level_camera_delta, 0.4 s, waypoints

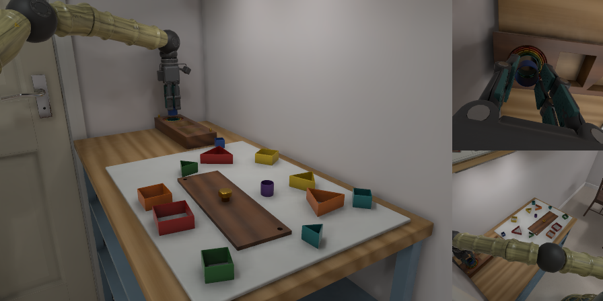R -213 255 1319, 0 100 0, 33 0 -95, 37. Base. Camera 358, -1 32 95, 100 2 0

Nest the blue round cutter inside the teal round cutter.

R500520500500500500496 B500500500
